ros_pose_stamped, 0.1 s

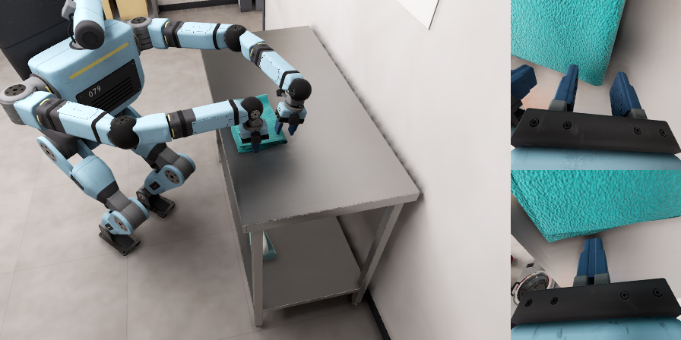R 733 95 935, 6 1 -100, 71 71 5, 0. L 784 217 952, -19 -20 -96, 68 68 -28, 44. Camera 1281 -736 1887, -37 57 -73, 84 54 -1
right_pose: {position: {x: 0.7333, y: 0.0946, z: 0.9351}, orientation: {x: 0.382, y: 0.924, z: 0.015, w: 0.024}}
right_gripper: {position: 0.0000}
left_pose: {position: {x: 0.7836, y: 0.2174, z: 0.9521}, orientation: {x: -0.379, y: -0.915, z: 0.129, w: 0.051}}
left_gripper: {position: 0.0442}

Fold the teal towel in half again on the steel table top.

right_pose: {position: {x: 0.7332, y: 0.0945, z: 0.9351}, orientation: {x: 0.382, y: 0.924, z: 0.016, w: 0.024}}
right_gripper: {position: 0.0001}
left_pose: {position: {x: 0.7837, y: 0.2151, z: 0.9427}, orientation: {x: -0.379, y: -0.915, z: 0.124, w: 0.052}}
left_gripper: {position: 0.0402}
